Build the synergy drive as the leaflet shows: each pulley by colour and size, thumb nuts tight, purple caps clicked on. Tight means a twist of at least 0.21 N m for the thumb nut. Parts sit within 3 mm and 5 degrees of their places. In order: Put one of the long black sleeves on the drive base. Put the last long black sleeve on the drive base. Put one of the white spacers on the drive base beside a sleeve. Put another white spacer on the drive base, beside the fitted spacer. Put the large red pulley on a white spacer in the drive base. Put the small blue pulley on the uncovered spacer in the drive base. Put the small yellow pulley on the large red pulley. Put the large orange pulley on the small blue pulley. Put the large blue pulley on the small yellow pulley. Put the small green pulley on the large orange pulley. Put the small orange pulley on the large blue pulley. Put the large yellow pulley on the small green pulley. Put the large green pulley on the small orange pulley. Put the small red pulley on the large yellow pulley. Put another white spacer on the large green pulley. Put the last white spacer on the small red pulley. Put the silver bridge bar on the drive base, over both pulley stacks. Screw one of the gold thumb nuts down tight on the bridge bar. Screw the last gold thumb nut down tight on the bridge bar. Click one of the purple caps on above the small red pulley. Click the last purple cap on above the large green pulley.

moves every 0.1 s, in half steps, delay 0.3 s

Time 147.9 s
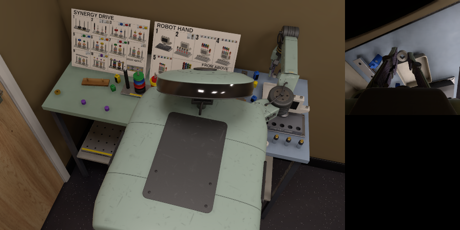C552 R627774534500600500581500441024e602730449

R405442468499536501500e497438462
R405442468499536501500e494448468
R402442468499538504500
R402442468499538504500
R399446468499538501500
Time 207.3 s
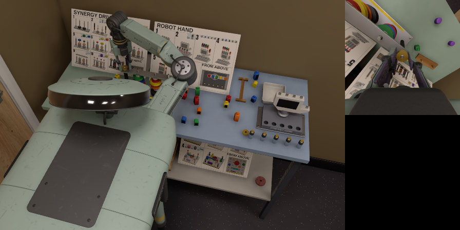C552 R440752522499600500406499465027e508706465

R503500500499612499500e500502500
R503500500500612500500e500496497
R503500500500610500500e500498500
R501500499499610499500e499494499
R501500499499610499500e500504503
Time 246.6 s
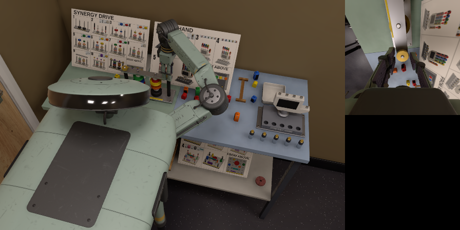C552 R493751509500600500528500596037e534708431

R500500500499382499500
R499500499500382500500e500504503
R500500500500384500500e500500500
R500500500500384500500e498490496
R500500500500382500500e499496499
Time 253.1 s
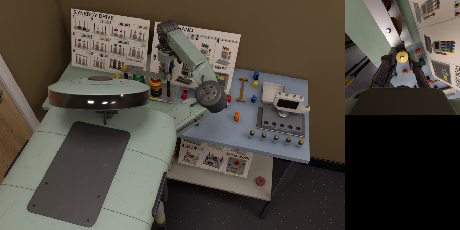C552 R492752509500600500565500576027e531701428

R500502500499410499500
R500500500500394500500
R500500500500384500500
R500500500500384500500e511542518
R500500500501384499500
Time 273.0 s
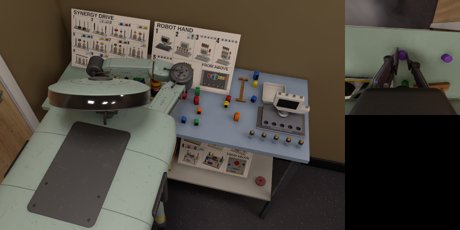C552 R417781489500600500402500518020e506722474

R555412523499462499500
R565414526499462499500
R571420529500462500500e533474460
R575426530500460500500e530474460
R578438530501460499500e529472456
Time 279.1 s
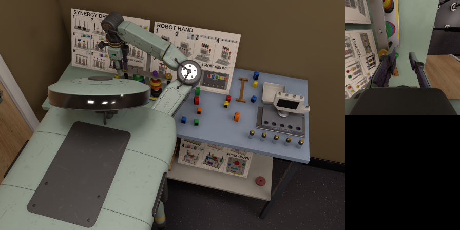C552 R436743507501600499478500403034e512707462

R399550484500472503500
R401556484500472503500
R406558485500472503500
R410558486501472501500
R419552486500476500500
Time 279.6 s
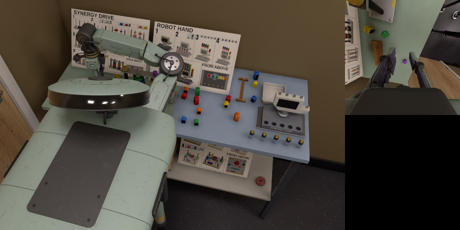C552 R410754502501600500504500400034e496709475

R433544488499480501500
R454530494500486503500
R476516497501492501500
R490506499501496501500
hold
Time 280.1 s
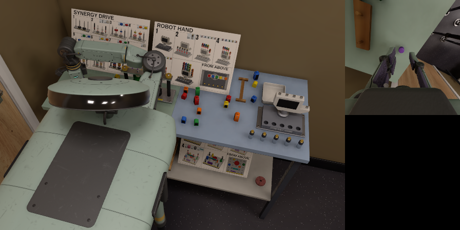C552 R389768499501600499525499403034e478715484

hold
hold
hold
R497520500
R496542502
R496564502
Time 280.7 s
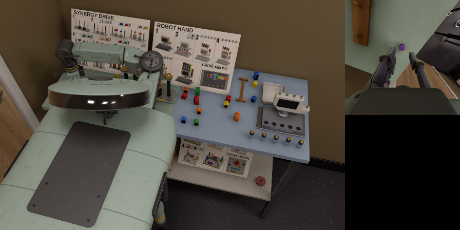C552 R387769499500600500528500404034e476716485

R497572500
R499564499
R500542500
R501520501
R500506500
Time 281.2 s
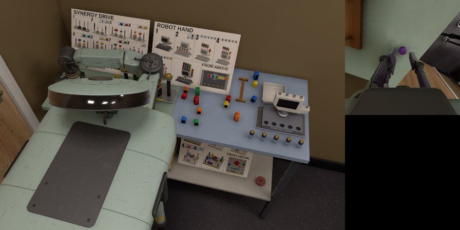C552 R386781499500600500528500404034e476722487

hold
hold
R500500500500500500466
hold
hold
hold
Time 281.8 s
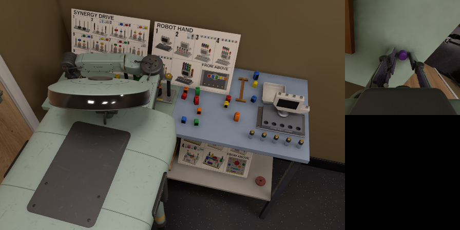C552 R386786499500600500528500404034e476724487

hold
hold
hold
hold
R500496500
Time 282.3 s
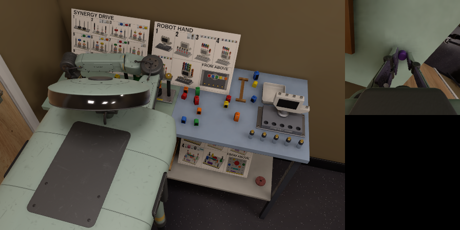C552 R386786499500600500528500404020e476724487

R500480500
R503458500
R511432502
R522414506
R537408512
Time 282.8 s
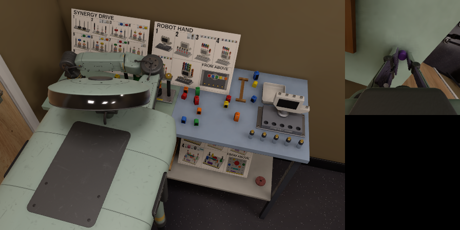C552 R386784499500600500528500404020e476724487

R553406516
R565416518
R573418520
R580424521
R580432521e550486472
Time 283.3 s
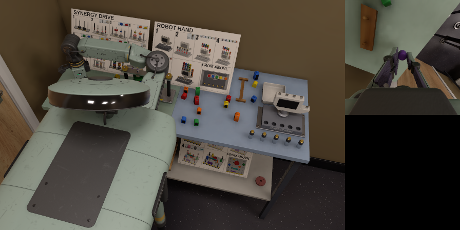C552 R395762501500600500528500404020e482714483

R586438524
R592448526
R598458526
R602468527
R605480530
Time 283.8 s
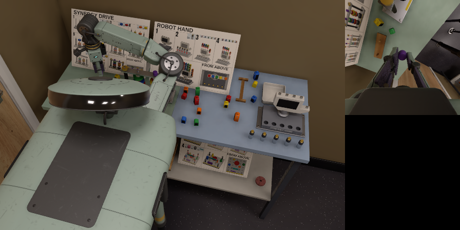C552 R416743507499600500528500404020e495709475

R605492530
R599500527e549492455
R591506525e543488455
R569506519
R543506512
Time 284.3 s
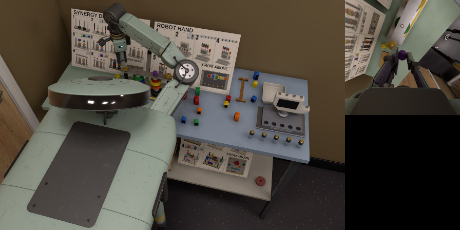C552 R443737514499600500528500404020e509710466

R522504506
hold
hold
hold
hold
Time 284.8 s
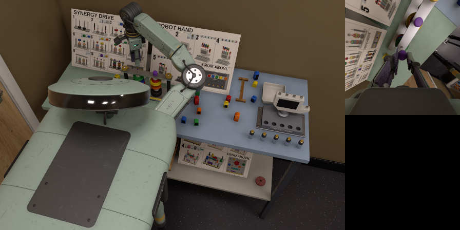C552 R456739518500600500528500404020e517710459

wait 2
R496516502
R496530502
R497542503
R499542501
R500536500
R500524500
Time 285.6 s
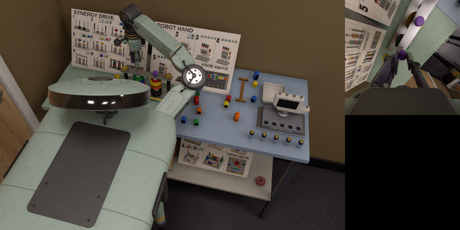C552 R455741518500600500528500404020e517711460

R500518500
R500516500
R500516500
R500514500
hold
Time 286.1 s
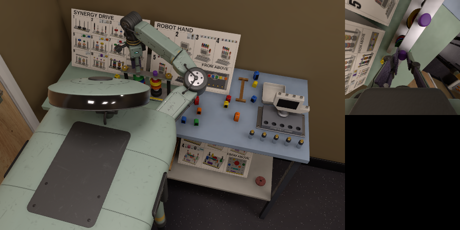C552 R455750518500600500528500404020e519715460

hold
R499508501
R499502501
R500498500
R499494499
hold
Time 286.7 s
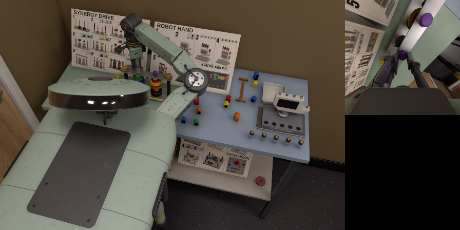C552 R455751518500600500528500404020e519716460

hold
R500494500500500500525
hold
hold
hold
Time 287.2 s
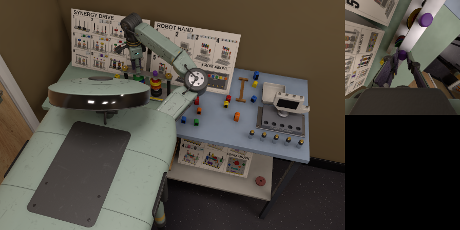C552 R455751518500600500528500404020e519715460

hold
R500500500
R500490500
R500470500
R498446493
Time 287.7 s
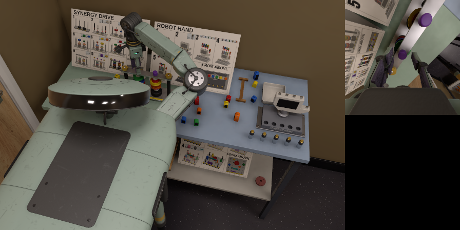C552 R455750518500600500528500404045e519715460

R495426482
R489424458
R482438427
R478456408500500500500
R478468405
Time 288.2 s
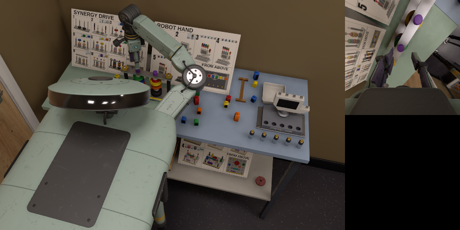C552 R455738516500600500528500404045e517710459

R480478420
R487486440
R493492466
R496496486
hold
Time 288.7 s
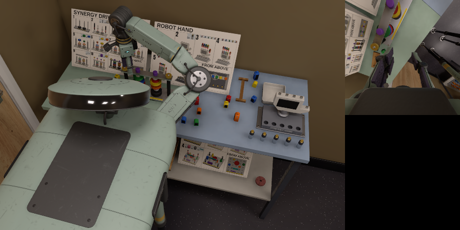C552 R449728494500600501528501404045e520703451

hold
hold
hold
hold
hold
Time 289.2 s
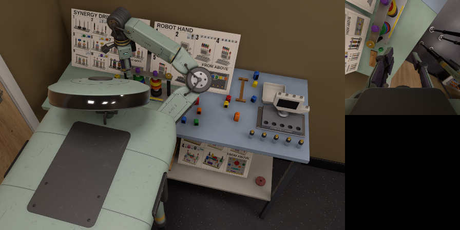C552 R449727491500600500528500404045e520702450

hold
hold
hold
hold
hold
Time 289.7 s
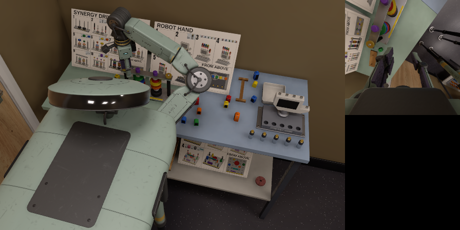C552 R449727491500600500528500404045e520702450

hold
hold
hold
hold
hold
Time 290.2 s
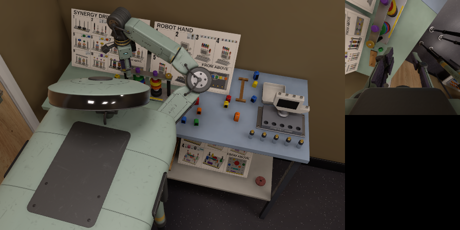C552 R449727491500600500528500404045e520702450

done
